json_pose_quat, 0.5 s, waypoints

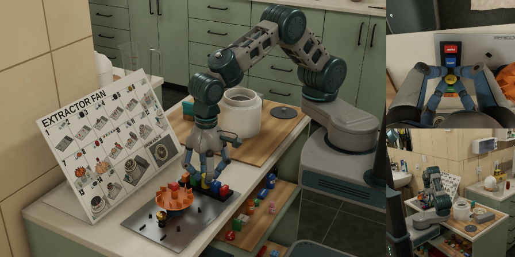R 370 327 56, 0 0 -100, 76 65 0, 26, tips 0 -23 157, 23 0 157, 0 22 156, -23 0 157. Base. Camera -175 1287 797, 46 -75 -47, -86 -51 -1
{"arm": {"position": [0.370, 0.327, 0.056], "rotation": [0.001, 0.420, 0.908, -0.001], "gripper": 0.026, "thumb": [0.000, -0.023, 0.157], "index": [0.023, 0.000, 0.157], "middle": [0.000, 0.022, 0.156], "ring": [-0.023, 0.000, 0.157]}, "base": [0.000, 0.000, 0.000]}

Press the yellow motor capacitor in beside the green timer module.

{"arm": {"position": [0.370, 0.327, 0.072], "rotation": [0.001, 0.420, 0.908, 0.000], "gripper": 0.027, "index": [0.024, 0.000, 0.157], "middle": [0.000, 0.023, 0.158], "ring": [-0.024, 0.000, 0.157]}}
